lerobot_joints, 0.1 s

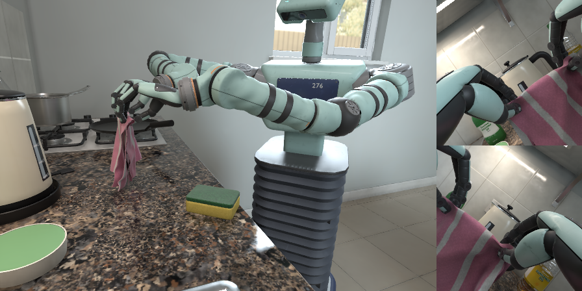R joints 75 92 -67 131 45 -95 135, 550 -356 168, 62 -18 -76, 65 -42 63, 0, tips 14 36 102, 18 49 105, 3 48 104. L joints 87 -7 -29 46 -138 36 172, 614 -277 168, 24 -62 -75, -54 55 -63, 0, tips 14 -35 103, 17 -48 105, 4 -48 104. Torso joints 222. Camera 1005 99 266, -87 -40 -28, -42 91 2
{"right_j1.pos": 75.3, "right_j2.pos": 91.9, "right_j3.pos": -67.2, "right_j4.pos": 130.8, "right_j5.pos": 45.0, "right_j6.pos": -94.9, "right_j7.pos": 135.1, "right_grip.pos": 0, "right_thumb_x.pos": 13.9, "right_thumb_y.pos": 36.1, "right_thumb_z.pos": 102.4, "right_index_x.pos": 18.0, "right_index_y.pos": 48.8, "right_index_z.pos": 104.9, "right_middle_x.pos": 3.2, "right_middle_y.pos": 48.0, "right_middle_z.pos": 104.2, "left_j1.pos": 86.9, "left_j2.pos": -6.6, "left_j3.pos": -28.9, "left_j4.pos": 46.1, "left_j5.pos": -138.1, "left_j6.pos": 36.5, "left_j7.pos": 172.2, "left_grip.pos": 0, "left_thumb_x.pos": 13.6, "left_thumb_y.pos": -35.1, "left_thumb_z.pos": 103.0, "left_index_x.pos": 16.9, "left_index_y.pos": -48.2, "left_index_z.pos": 104.9, "left_middle_x.pos": 3.7, "left_middle_y.pos": -48.0, "left_middle_z.pos": 104.5, "t1.pos": 221.9}

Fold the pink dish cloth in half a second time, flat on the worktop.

{"right_j1.pos": 75.3, "right_j2.pos": 91.7, "right_j3.pos": -67.2, "right_j4.pos": 130.8, "right_j5.pos": 45.0, "right_j6.pos": -95.4, "right_j7.pos": 135.0, "right_grip.pos": 1, "right_thumb_x.pos": 13.9, "right_thumb_y.pos": 45.7, "right_thumb_z.pos": 98.4, "right_index_x.pos": 17.3, "right_index_y.pos": 39.7, "right_index_z.pos": 101.5, "right_middle_x.pos": 3.6, "right_middle_y.pos": 45.7, "right_middle_z.pos": 102.8, "left_j1.pos": 86.7, "left_j2.pos": -6.4, "left_j3.pos": -28.9, "left_j4.pos": 46.6, "left_j5.pos": -138.3, "left_j6.pos": 36.7, "left_j7.pos": 172.4, "left_grip.pos": 1, "left_thumb_x.pos": 13.9, "left_thumb_y.pos": -45.9, "left_thumb_z.pos": 98.8, "left_index_x.pos": 16.7, "left_index_y.pos": -38.2, "left_index_z.pos": 100.9, "left_middle_x.pos": 3.9, "left_middle_y.pos": -44.7, "left_middle_z.pos": 103.2, "t1.pos": 221.9}
